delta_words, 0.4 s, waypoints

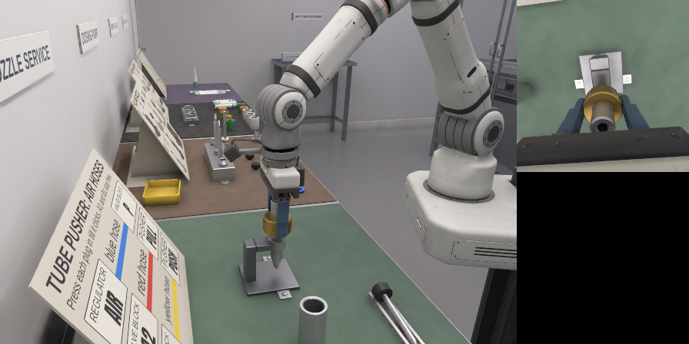R 38 381 695, -1 100 -1, -20 0 98, 53. Base. Camera 508, 0 37 93, 100 0 0

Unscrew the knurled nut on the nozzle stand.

R right 0 tipaway 1 ccw 52 close 6 B500500500
